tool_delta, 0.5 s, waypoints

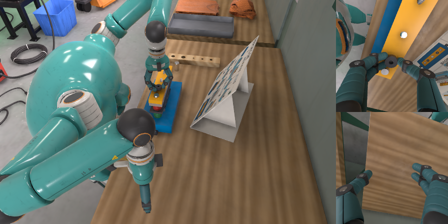R -63 570 290, 0 100 -1, -13 1 99, 86, tips 0 -52 145, 12 51 147, -12 51 147. L -44 609 751, 0 100 1, 98 -1 19, 19, tips 0 18 145, 12 -17 146, -12 -18 146. Base. Camera 784, -1 71 70, 100 1 0

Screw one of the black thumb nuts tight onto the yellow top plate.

R500500500500500500501t500500500i500500500m500500500 L499499500499500627484t500470483i500523490m500524489 B500500500
